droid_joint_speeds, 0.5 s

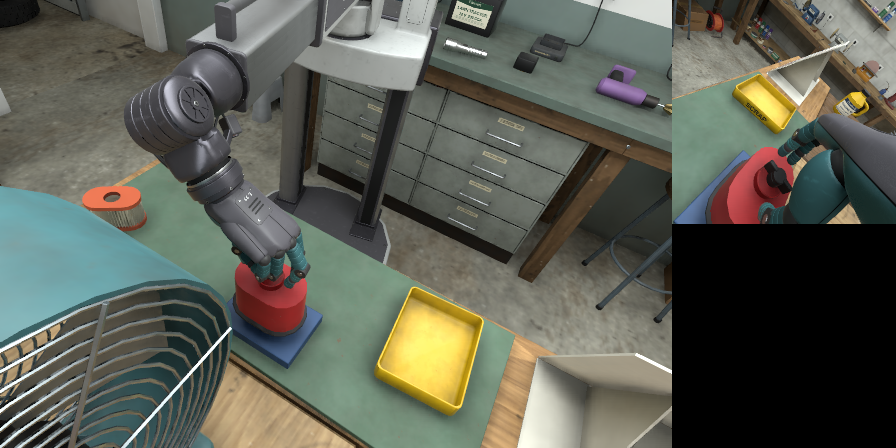R joints 0 91 256 37 -87 -85, 782 110 160, 0 0 -100, 10 99 0, 55, tips 15 13 122, 23 84 123, 6 83 123, -9 31 78, -18 32 70. Torso joints 706. Camera 1111 240 610, -70 -10 -71, -28 95 13

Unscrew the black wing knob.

[-0.05, 0.00, -0.113, -0.23, 0.62, 0.95, 0.41, 0.000, 0.000, 0.000, 0.002, -0.001, 0.000, 0.000, 0.000, 0.000, 0.000, 0.000, 0.000, 0.000, 0.000, 0.000, 0.000]
